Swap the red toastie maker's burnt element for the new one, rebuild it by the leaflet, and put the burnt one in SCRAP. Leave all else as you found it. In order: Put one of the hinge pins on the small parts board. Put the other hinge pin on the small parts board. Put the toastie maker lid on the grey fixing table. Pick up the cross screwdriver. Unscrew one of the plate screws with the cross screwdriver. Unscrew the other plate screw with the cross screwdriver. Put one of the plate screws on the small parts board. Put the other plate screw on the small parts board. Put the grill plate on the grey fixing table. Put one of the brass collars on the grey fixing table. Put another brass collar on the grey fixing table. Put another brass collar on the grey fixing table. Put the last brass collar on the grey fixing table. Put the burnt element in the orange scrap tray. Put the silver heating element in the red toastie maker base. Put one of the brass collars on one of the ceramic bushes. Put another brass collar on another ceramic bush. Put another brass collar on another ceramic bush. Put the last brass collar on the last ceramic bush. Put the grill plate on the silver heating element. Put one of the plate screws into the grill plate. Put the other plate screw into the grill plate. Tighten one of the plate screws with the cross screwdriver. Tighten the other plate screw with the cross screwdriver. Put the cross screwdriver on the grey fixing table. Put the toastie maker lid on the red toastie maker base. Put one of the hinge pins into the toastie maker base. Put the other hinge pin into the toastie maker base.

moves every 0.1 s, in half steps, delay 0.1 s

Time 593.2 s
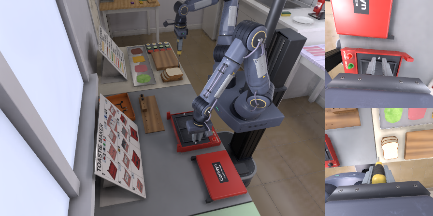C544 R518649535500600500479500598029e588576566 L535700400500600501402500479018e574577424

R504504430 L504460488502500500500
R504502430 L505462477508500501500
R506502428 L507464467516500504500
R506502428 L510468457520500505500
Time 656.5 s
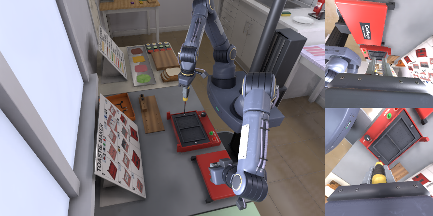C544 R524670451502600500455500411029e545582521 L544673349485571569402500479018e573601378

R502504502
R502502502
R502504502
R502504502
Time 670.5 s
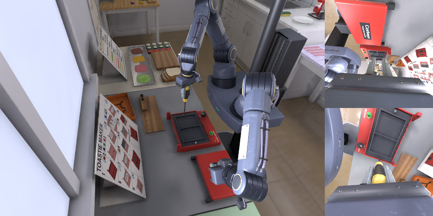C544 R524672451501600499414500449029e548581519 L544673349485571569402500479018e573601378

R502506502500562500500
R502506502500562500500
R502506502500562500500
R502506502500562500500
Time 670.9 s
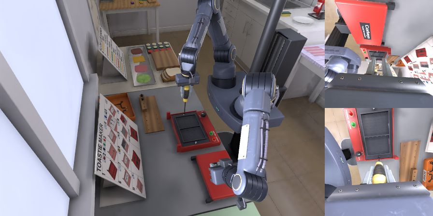C544 R524672451500600499401500490029e551579517 L544673349485571569402500479018e573601378

R501506504498564500500
R501506504498562500500
R502506502500564500500
R502506502500562500500
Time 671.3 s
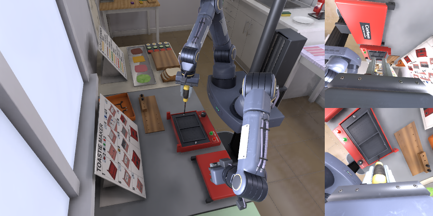C544 R524672451500600498406500533029e554578515 L544673349485571569402500479018e573601378

R502506502500562500500
R502506502500562500500
R502506502500562500500
R502506502500562500500
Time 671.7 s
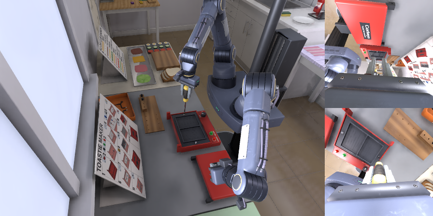C544 R524672451499600499428500570029e557577513 L544673349485571569402500479018e573601378

R502506502500562500500
R502506502500562500500
R502506502500562500500
R504506503500564502500
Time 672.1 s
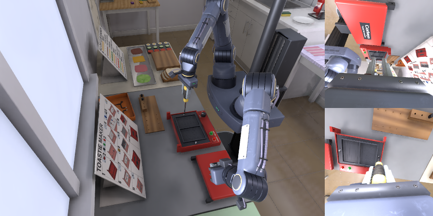C544 R524672451499600500465500593029e560577511 L544673349485571569402500479018e573601378

R504506503500562502500
R502506502500562500500
R501506506498562500500
R501506506498564500500
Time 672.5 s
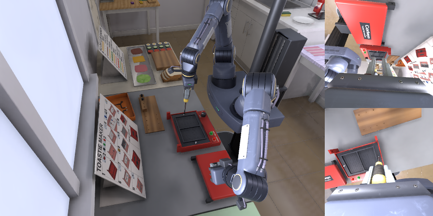C544 R524672451499600500507500600029e563576508 L544673349485571569402500479018e573601378

R502506502500562500500
R502506500502564500500
R501506504500562500500
R504506503500562502500
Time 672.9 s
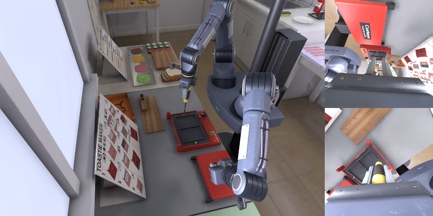C544 R524672451499600501548500587029e566576506 L544673349485571569402500479018e573601378

R502506502500562500500
R502506502500562500500
R502506502500562500500
R504506503500562502500
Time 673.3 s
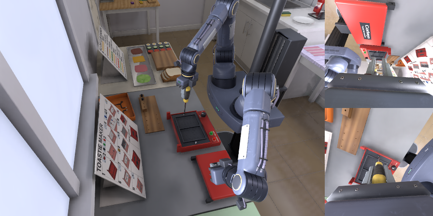C544 R523672451499600501581500559029e569577503 L544673349485571569402500479018e573601378

R504506503500562502500
R502506502500562500500
R502506502500562500500
R501506504500562500500
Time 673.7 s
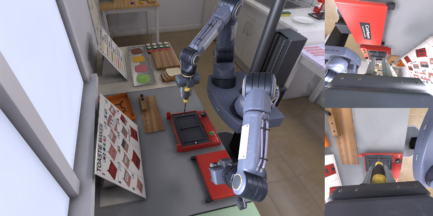C544 R523672451500600502598500520029e573577499 L544673349485571569402500479018e573601378

R505506505500564502500
R505506505500562502500
R501506504500562500500
R499506504500562498500
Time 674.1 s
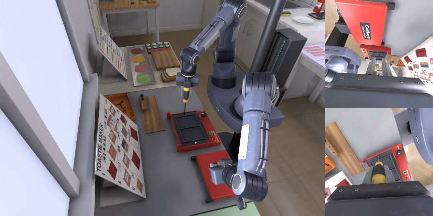C544 R523672451500600501597500477029e576578497 L544673349485571569402500479018e573601378

R503500505500548500500
R506496501502520502500
R502496500502500500500
R499496504500492498500
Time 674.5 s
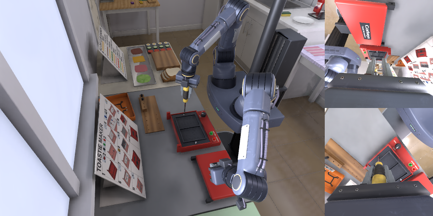C544 R523672451500600502591500458029e578578495 L544673349485571569402500479018e573601378

R502498502500492500500
R504496503
R504494501
R502492502
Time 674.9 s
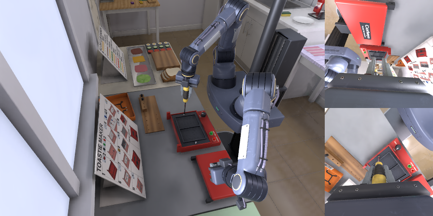C544 R524671451500600502592500462029e578578495 L544673349485571569402500479018e573601378

hold
hold
hold
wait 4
R501498506498480500500
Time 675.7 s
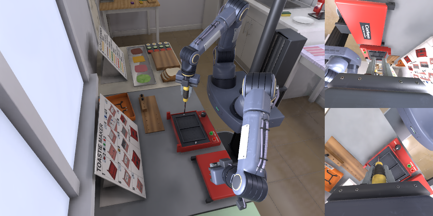C544 R524671451501600502592500462029e578578495 L544673349485571569402500479018e573601378

R501498506498444500500
R502498502500414500500
R502500502500404500500
R500500500500406500500
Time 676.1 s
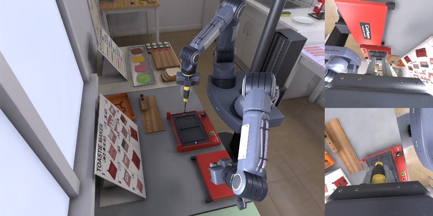C544 R524671451500600502599500511029e574577500 L544673349485571569402500479018e573601378

R502498502500404500500
R502498500500404500500
R501498504498402500500
R502498502500404500500
